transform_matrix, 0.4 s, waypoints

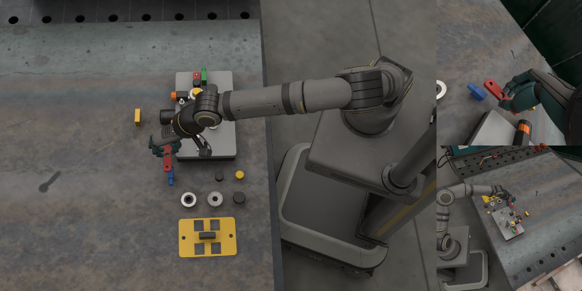R 507 328 87, -1 -1 -100, 92 39 -1, 15, tips 13 25 105, 20 53 105, 5 52 105. Base. Camera 216 764 1215, 14 -40 -91, -93 -36 1
matrix: -0.386 0.922 -0.006 0.507 0.922 0.386 -0.006 0.328 -0.003 -0.008 -1.000 0.087; gripper: 0.015; thumb: 0.013 0.025 0.105; index: 0.020 0.053 0.105; middle: 0.005 0.052 0.105
base: 0.000 0.000 0.000

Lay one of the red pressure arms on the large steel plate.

matrix: -0.392 0.920 -0.005 0.542 0.920 0.392 -0.002 0.389 0.000 -0.005 -1.000 0.047; gripper: 0.001; thumb: 0.015 0.045 0.098; index: 0.018 0.043 0.102; middle: 0.005 0.043 0.101
